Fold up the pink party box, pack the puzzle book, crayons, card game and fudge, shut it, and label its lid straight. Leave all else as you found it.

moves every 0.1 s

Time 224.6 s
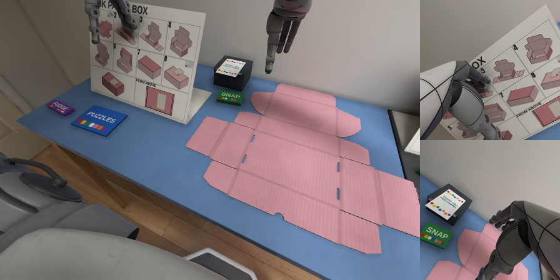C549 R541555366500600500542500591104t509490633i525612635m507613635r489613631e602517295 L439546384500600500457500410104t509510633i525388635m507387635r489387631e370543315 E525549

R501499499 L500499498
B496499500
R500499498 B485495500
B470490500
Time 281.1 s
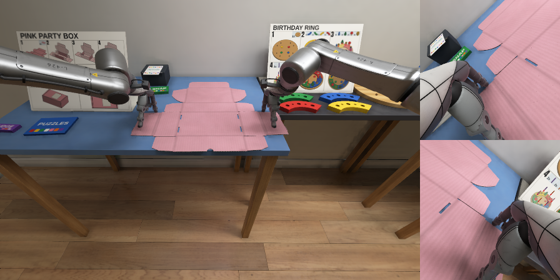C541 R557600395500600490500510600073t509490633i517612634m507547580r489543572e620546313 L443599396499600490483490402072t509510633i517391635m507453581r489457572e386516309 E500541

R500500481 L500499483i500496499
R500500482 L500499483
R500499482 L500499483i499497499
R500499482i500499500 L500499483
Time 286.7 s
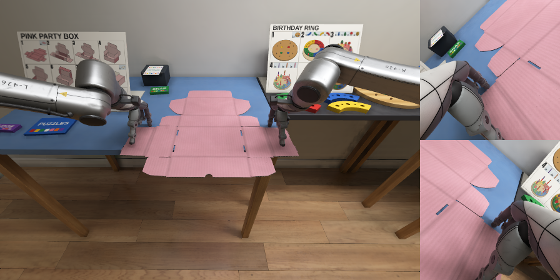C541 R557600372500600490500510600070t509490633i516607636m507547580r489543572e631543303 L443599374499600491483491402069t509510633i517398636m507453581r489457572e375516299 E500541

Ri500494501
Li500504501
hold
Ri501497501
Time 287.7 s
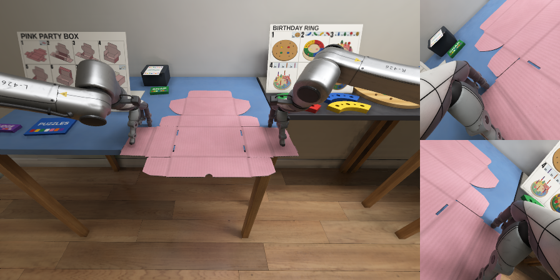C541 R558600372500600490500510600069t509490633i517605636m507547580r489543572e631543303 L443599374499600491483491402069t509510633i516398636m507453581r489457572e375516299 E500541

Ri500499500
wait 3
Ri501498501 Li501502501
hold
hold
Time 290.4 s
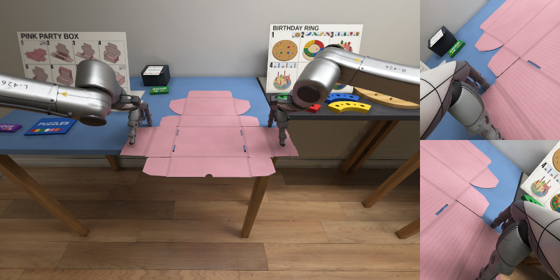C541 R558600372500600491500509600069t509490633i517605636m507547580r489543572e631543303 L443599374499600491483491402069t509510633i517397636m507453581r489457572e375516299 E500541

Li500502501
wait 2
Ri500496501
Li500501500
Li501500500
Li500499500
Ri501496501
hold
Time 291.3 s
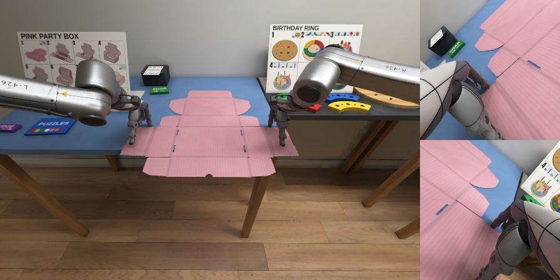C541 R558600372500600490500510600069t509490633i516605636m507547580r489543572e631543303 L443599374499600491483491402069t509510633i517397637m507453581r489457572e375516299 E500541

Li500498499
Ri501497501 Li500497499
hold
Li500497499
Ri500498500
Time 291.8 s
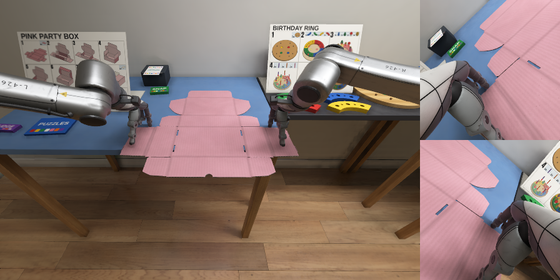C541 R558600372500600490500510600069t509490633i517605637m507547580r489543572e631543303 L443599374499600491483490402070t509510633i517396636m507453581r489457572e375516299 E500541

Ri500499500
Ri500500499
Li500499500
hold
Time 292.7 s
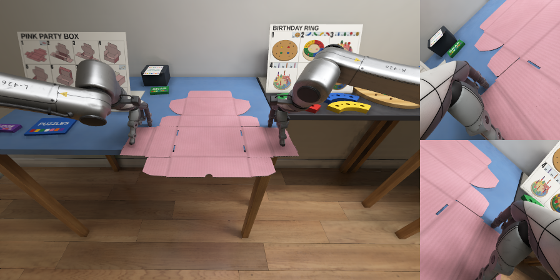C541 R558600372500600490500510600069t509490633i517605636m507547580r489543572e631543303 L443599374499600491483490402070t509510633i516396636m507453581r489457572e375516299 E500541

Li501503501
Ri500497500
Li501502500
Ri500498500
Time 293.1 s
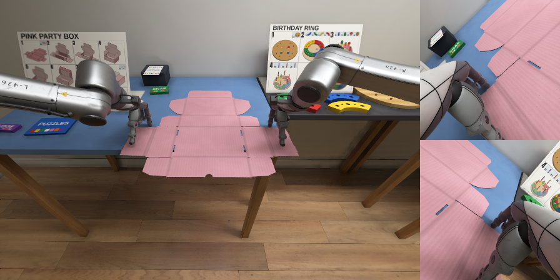C541 R558600372500600491500509600069t509490633i517605636m507547580r489543572e631543303 L443599374499600491483491402069t509510633i517397636m507453581r489457572e375516299 E500541

Li500501500
Ri501497501
Li500502501
Ri501496501 Li500503501
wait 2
Ri500496501 Li500502500
hold
Ri500495501 Li500501500
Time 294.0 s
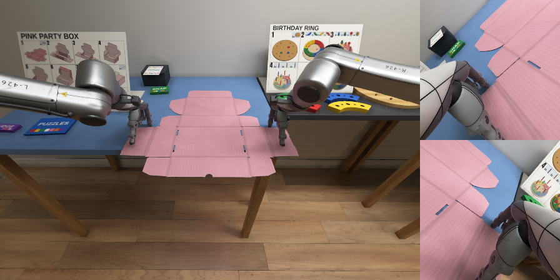C541 R557600372500600491500509600069t509490633i516604636m507547580r489543572e631543303 L443599374499600491483491402070t509510633i516396636m507453581r489457572e375516299 E500541

hold
Ri501496501
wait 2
Li501502501
Ri501497500
hold
Ri500498500
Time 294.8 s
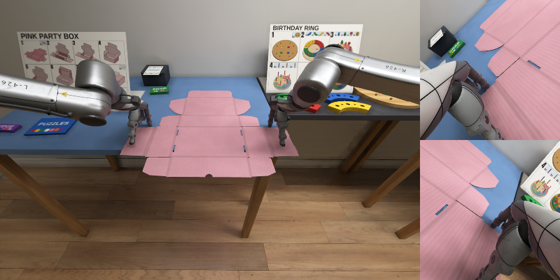C541 R558600372500600491500509600069t509490633i517604636m507547580r489543572e631543303 L443599374499600491483491402069t509510633i517397637m507453581r489457572e375516299 E500541

Ri500497501 Li500501500
Li500500499
Ri500496501 Li500499499
hold
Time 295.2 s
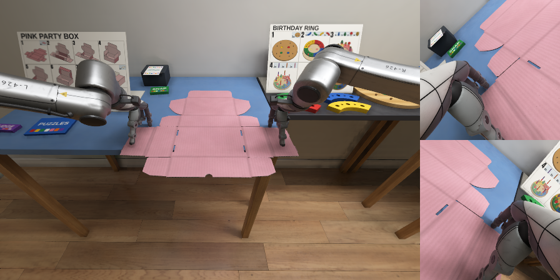C541 R557600372500600491500509600069t509490633i516604636m507547580r489543572e631543303 L443599374499600491483490402070t509510633i517396636m507453581r489457572e375516299 E500541

hold
Ri501496501 Li500501501
Li500502501
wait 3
Ri500497501 Li500501500
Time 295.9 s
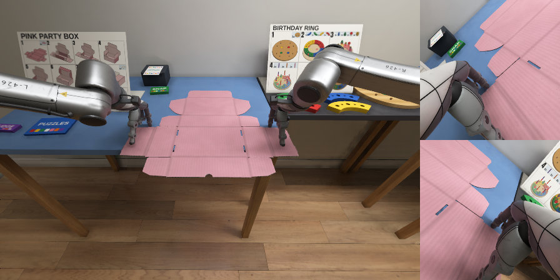C541 R558600372500600491500509600069t509490633i517604636m507547580r489543572e631543303 L443599374499600491483491402069t509510633i517397636m507453581r489457572e375516299 E500541

hold
Ri500498500 Li501500500
Ri501499500
Ri501500500
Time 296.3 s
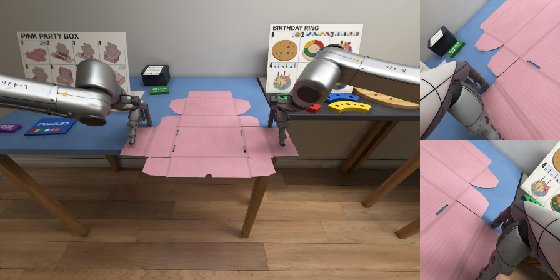C541 R558600372500600490500510600069t509490633i517605636m507547580r489543572e631543303 L443599374499600491483491402070t509510633i517396636m507453581r489457572e375516299 E500541

Li500501500
hold
Ri501500500
Ri500501500
Ri500501499
Li500502501
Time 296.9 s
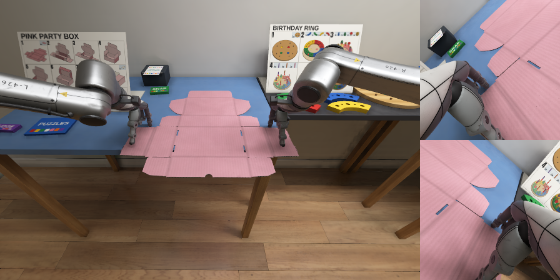C541 R558600372500600490500510600069t509490633i517604637m507547580r489543572e631543303 L443599374499600491483491402070t509510633i517396636m507453581r489457572e375516299 E500541

Ri500502499
Ri500505498
Ri500507498
Ri500508497 Li500501500
Ri500509497 Li501500500
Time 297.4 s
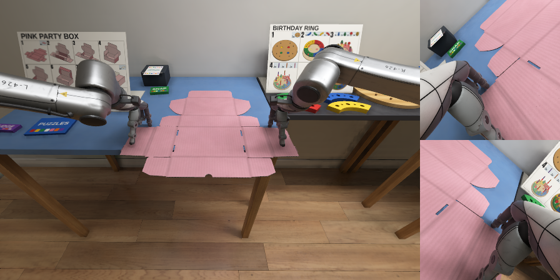C541 R557600371500600490500510600070t509490633i517606636m507547580r489543572e631543303 L443599374499600491483491402069t509510633i516397637m507453581r489457572e375516299 E500541

Ri500509497 Li500499499
Ri500509497
Ri500508497 Li500499499
Li500499500
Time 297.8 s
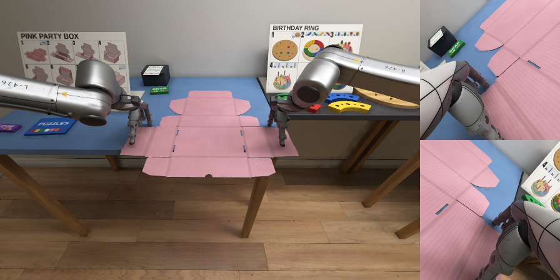C541 R558600371500599490500510599073t509490633i516612634m507547580r489543572e631543303 L443599374499600491483490402070t509510633i517396636m507453581r489457572e375516299 E500541

Li500501501
hold
hold
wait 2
Li501499500
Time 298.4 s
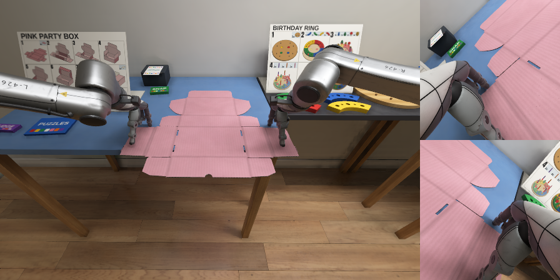C541 R557600371500599490500510599073t509490633i516613634m507547580r489543572e631543303 L443599374499600491483491402069t509510633i516396637m507453581r489457572e375516299 E500541

R500496501t501505501i500496501 L500495501
R499490503t501509500i500492501 L500483505i501498499
R497484502t502511501i500490501 L503478507500503500500i500495499
R496482498t502510500i500494499 L507484505501507500500i499493498
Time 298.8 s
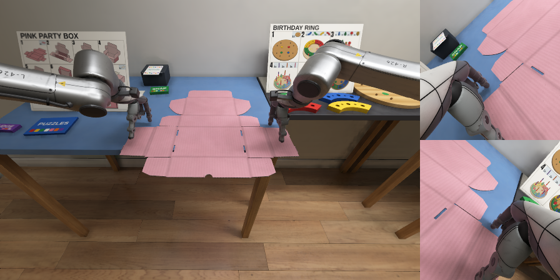C541 R557596372500599490500510599059t510499634i516602637m507547580r489543572e630542303 L444594376499599490481490402071t509510633i517394636m507453581r489457572e375513298 E500541

R493485494502500500500t502510498i500496498 L511492504501510500500
R489491490503500500500t502510495i500495499 L512496506501512499500i499498499
R487497487503500500500t503510492i500492496 L513498507501512499500i500497499
R486499485503500500500t503509490i500490493 L515499506501512499500
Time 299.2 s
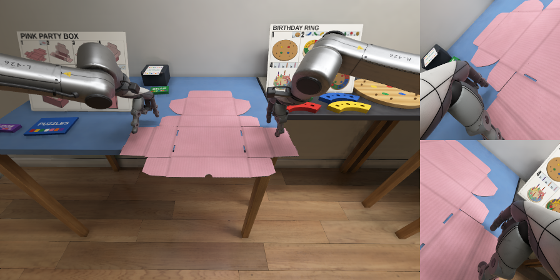C541 R553592369500600493500507600041t513513629i516594635m507547580r489543572e629540304 L449592379498600492465491407072t509510633i516391635m507453581r489457572e378513300 E500541

R486500484503500500500t502509493i500490490 L516499506501513499500e512498511
R485500483503500500500t501502497i500491492 L516499506501513499500
R485500483503500500500t500500499i500496495 L516498507501514499500
R484500481503500500500i500496499 L516499507501514499500
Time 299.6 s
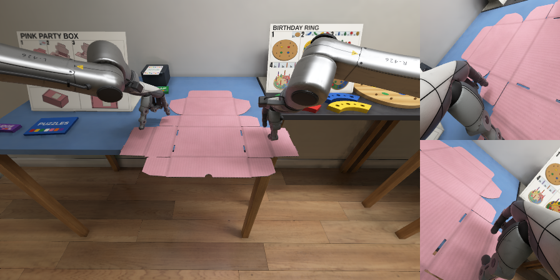C541 R546593362500600498500502600029t514519622i517581624m507547580r489543572e628539305 L456591382497600493447493416073t509510633i517390635m507453581r489457572e382512305 E500541

R484501480504500500500t500501500i500498500 L517499507501514499500
R484500480504500500500t500502500 L518499506501515499500
R484499480503500500500t500500501i500499500 L518498506501515499500
R482499481503500500500t500503500i501496499m500500499r500500499 L518498507501515499500
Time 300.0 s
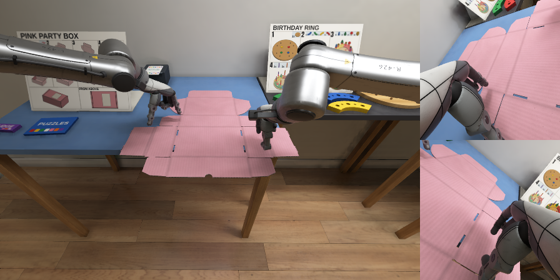C541 R539593354500600504500496600027t515520622i517579624m507547580r489543572e625539308 L464591385497600495429494430073t509510633i517390635m507453581r489457572e387514310 E500541

R482500482504500500500t500500499i500500499m500499500r501500500 L518498508501515499500
R482501482504500500500t500499500i500500499m500500501 L518500508501515499500
R483501481503500500500t500501500i499502501m500500501 L518500507501515498500e514514516
R483501481503500500500i500501501 L518500508501515499500e515514516
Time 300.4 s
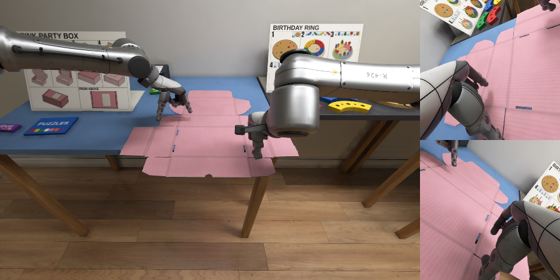C541 R532593347500600510500490600027t515520622i517579623m507547581r490543571e619539314 L472591389498600496415496448073t509510633i517390635m507453581r489457572e392519316 E500541

R484501481503499500500r499500500 L518499507502515499500e515516516
R485500482503500499500 L517500506501514499500
R486500482503500499500t500501500 L516499506501513499500
R486500483503500500500 L514499506501513499500
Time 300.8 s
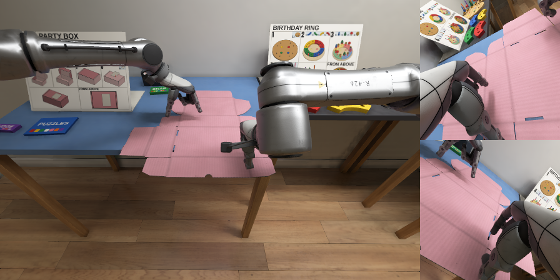C541 R525594339500599515500485599025t515522622i517579624m507547581r489543571e610539320 L480592392499600498405498467073t509510633i517390635m507453581r489457572e399526322 E500541

R486502484503500500500 L513499506501512499500
R485505484502500500500e476499513 L514498506501512499500
R487507486501500500500e476493510 L514500505501511499500
R489508488e479489508 L513503503501511499500
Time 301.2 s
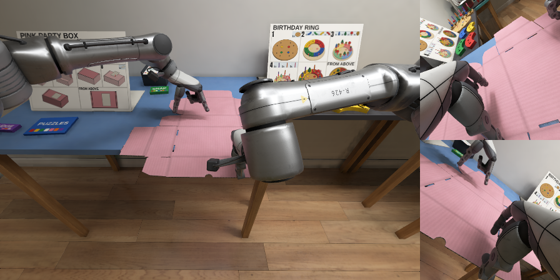C541 R519596333500598518500482598025t515522622i517579624m507547581r489543571e600537325 L486591395500600500401500485073t509510633i517390635m507453581r489457572e405531327 E500541

R490509490e480489507 L513508502500510500500
R491510490e481489506 L514516501500510500500
R494508493e486492504 L511516499500508500500
R497504496e494497501 L505508499
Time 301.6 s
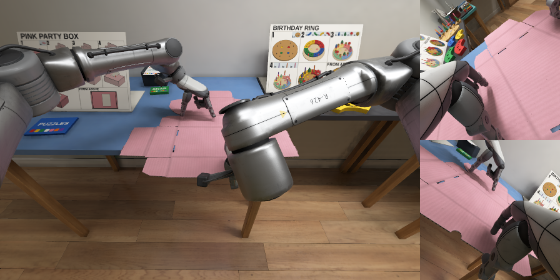C541 R515601330500598518500482598025t515522622i517579624m507547581r489543571e591533328 L491598396500600500400500500073t509510633i517390635m507453581r489457572e412538330 E500541

R500500498
hold
hold
hold
hold
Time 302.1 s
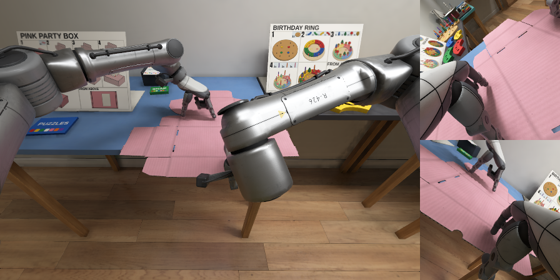C541 R515601330500598518500482598025t515522622i517579624m507547581r489543571e591532328 L491598396500600500400500501073t509510633i517390635m507453581r489457572e413538331 E500541

R500500500 L500500499
hold
R500500499
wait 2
Ri504495502
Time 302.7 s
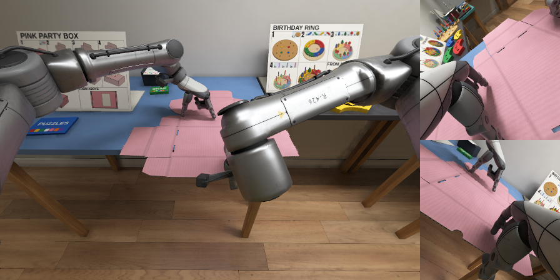C541 R515601330500598518500482598025t515522622i517579624m507547581r489543571e591532328 L491598396500600500400500500073t509510633i517390635m507453581r489457572e413538331 E500541

hold
Ri504489497
Ri503489496
Ri502489496
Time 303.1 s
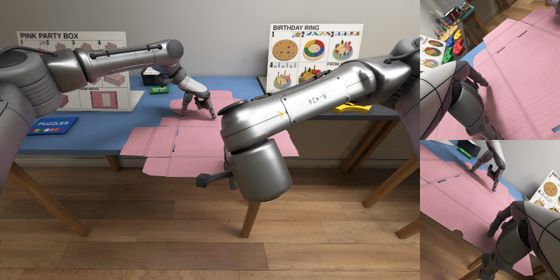C541 R515601330500598518500482598018t515522622i523567622m507547581r489543571e591532328 L491598396500600500400500500073t509510633i517390635m507453581r489457572e413538331 E500541

Ri501490495
Ri501490495
Ri500491494
Ri499491494
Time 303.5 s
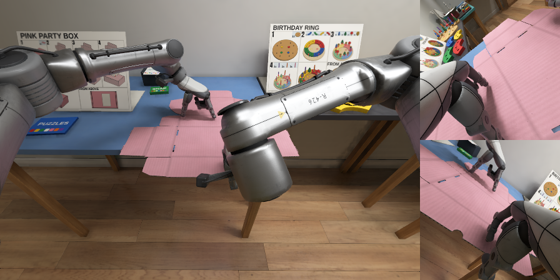C541 R515601330500598518500482598012t515522622i523554615m507547581r489543571e591532328 L491598396500600500400500500073t509510633i517390635m507453581r489457572e413538331 E500541

Ri499492493
Ri499492493
Ri499493493
Ri499493492
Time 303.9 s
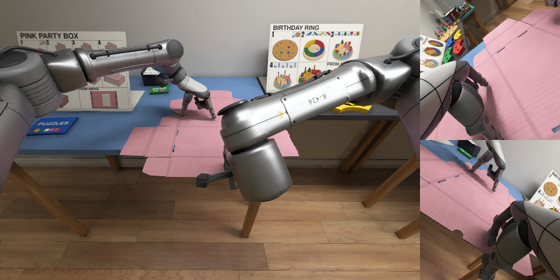C541 R515601330500598518500482598007t515522622i522544606m507547581r489543571e591532328 L491598396500600500400500500073t509510633i517390635m507453581r489457572e413538331 E500541

Ri499494492 L500500499
Ri499494492 L500502499
Ri499495492 L501503499
Ri499495492 L501504499
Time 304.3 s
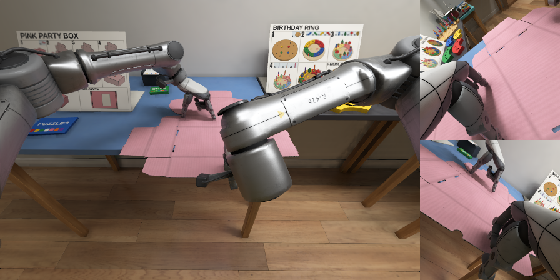C541 R515601330500598518500482598003t515522622i521536595m507547581r489543571e591532328 L491599396500600500400500500073t509510633i517390635m507453581r489457572e413538331 E500541

Ri500497493 L501504499
Ri500498494 L501503498
Ri500500496 L500503498
Ri500501496 L500499499i500497499
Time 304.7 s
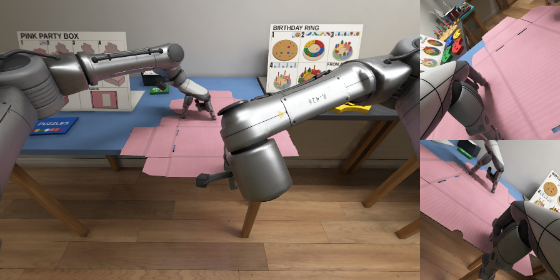C541 R515601330500598518500482598002t515522622i520534588m507547581r489543571e591532328 L491600396501600500400501500073t509510633i516390635m507453581r489457572e413539331 E500541

Ri500501497 Li500497499
Ri500501497 Li500497499
Ri500501497
Ri500501497 Li500498499
hold
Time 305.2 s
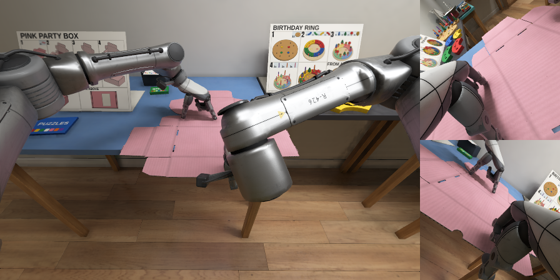C541 R515601330500598518500482598003t515522622i521536583m507547581r489543571e591532328 L491600396500600500400500500074t509510633i516387634m507453581r489457572e413539331 E500541

hold
L500501498
L500502498
L499503499
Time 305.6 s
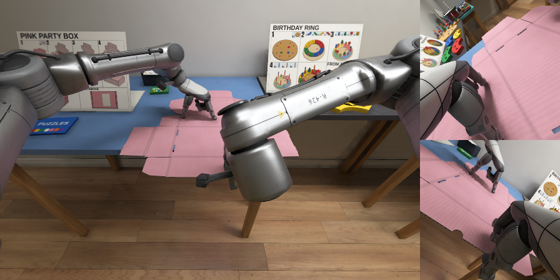C541 R515601330500598518500482598003t515522622i521536582m507547581r489543571e591532328 L492600396501600500400501500074t509511633i516389635m507453581r489457572e413539331 E500541

hold
L500503499i500497499
L500504499t500499500
Li500497499
hold
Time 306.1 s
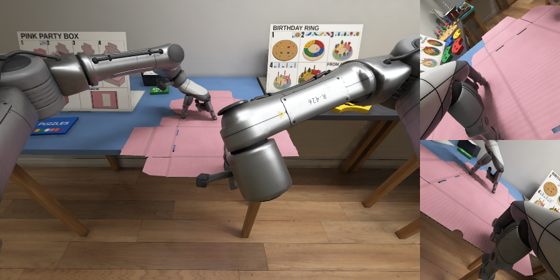C541 R515601330500598518500482598003t515522622i521536582m507547581r489543571e591533328 L492600396501600500400501500075t509511633i516388634m507453581r489457572e413540331 E500541

hold
R500505501 Li501498499
R500511501
R500513501501500500500 Lt500498500
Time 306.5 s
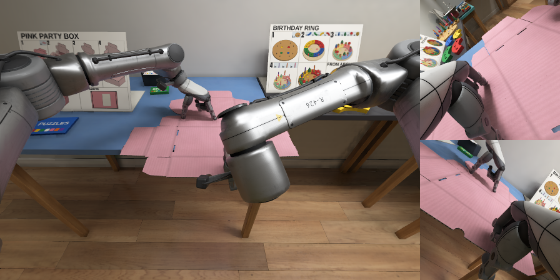C541 R515603330500598518500482598003t515522622i521536582m507547581r489543571e591534329 L492600396501600500400501500074t509511633i516388634m507453581r489457572e413540331 E500541

R500512501
R501511502
R501510505 Lt500497501
R500506509 Lt500495501
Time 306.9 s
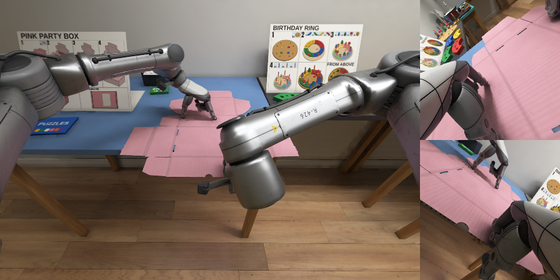C541 R515608332500598519500481598003t515522622i521536582m507547581r489543571e591538329 L491600396501600500400501500074t509511632i517388634m507453581r489457572e413540331 E500541

R499502512
R500497511
R501493508
R500491504
